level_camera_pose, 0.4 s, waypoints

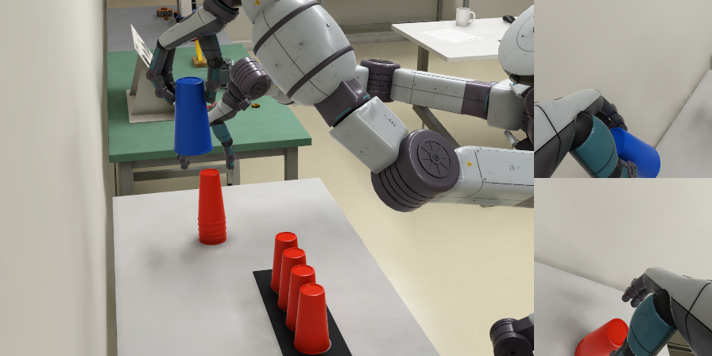R -168 737 1841, -1 100 0, -99 -1 10, 98, tips 22 -1 153, 30 117 155, 6 117 154. L -151 406 1367, 0 100 0, 98 0 -21, 51, tips 21 -20 153, 30 -91 154, 6 -91 154. Base. Camera 964, -1 39 92, 100 2 0
R458684710499600500401499510098t500500500i500500500m500500500 L462601592500600500598500479051t500500500i500500500m500500500 B500500500

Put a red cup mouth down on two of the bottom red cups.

R458696711500600500401500510067t500517500i500483500m500482500 L462602592500600500598500479036t500494500i500502500m500503499
